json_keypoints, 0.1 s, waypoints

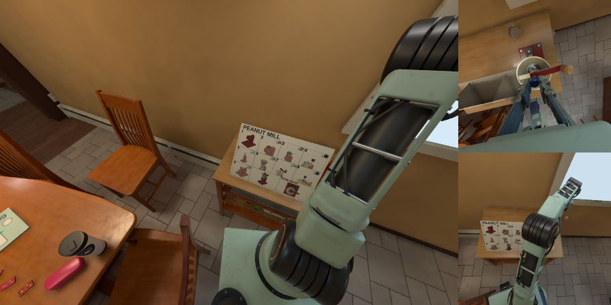R 448 -385 314, 0 0 -100, -31 -95 0, 21. Base. Head 5 52. Camera -5 142 764, 61 5 -79, 9 -100 0
{"arm": {"points": [448.4, -384.5, 433.7, 454.4, -365.3, 313.6, 441.8, -403.8, 313.7]}, "base": [0.0, 0.0, 0.000], "head": [0.088, 0.907]}

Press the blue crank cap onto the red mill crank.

{"arm": {"points": [448.1, -384.8, 425.7, 453.2, -369.3, 305.7, 443.1, -399.8, 305.6]}, "base": [-0.1, -0.1, 0.000], "head": [0.095, 0.908]}
